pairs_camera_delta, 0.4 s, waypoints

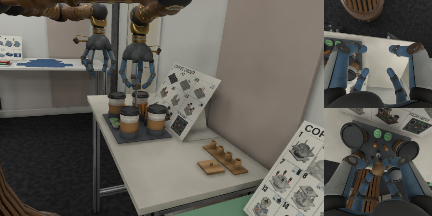R -112 -105 1047, -9 94 33, -11 32 -94, 45, tips 0 -33 179, 33 0 178, 0 32 178, -33 0 179. L -325 -193 1218, -9 94 32, -97 -16 20, 93, tips 0 56 179, 56 0 178, 0 -56 179, -56 0 178. Base. Camera 453, 9 -94 -33

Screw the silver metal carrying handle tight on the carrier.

R: position x=+0 y=+1 z=+0 rotation rx=+0.0 ry=+0.2 rz=+0.1 grip=-11 thumb thumb_x=+0 thumb_y=+6 thumb_z=+0 index index_x=-5 index_y=+0 index_z=+1 middle middle_x=+0 middle_y=-5 middle_z=+1 ring ring_x=+6 ring_y=+0 ring_z=+0 | L: position x=+0 y=+0 z=+0 thumb thumb_x=+0 thumb_y=+1 thumb_z=+0 index index_x=+0 index_y=+0 index_z=+0 middle middle_x=+0 middle_y=+0 middle_z=+0 ring ring_x=+0 ring_y=+0 ring_z=+0 | base forward=+0 left=+0 turn_left=+0.0
